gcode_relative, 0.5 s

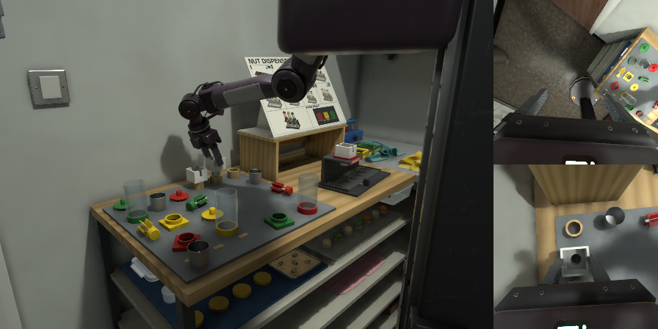R 508 -502 89, -18 -35 -92, -88 47 0, 49. L 520 202 457, 0 0 -100, 0 -100 0, 110. Base. Camera 27 487 411, 33 -90 -30, -94 -34 -1

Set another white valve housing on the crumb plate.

T1 G91 G1 X-91.7 Y-0.8 Z53.5 A0.0 B0.1 C1.1 S40.1
T2 G91 G1 X-0.5 Y0.0 Z0.2
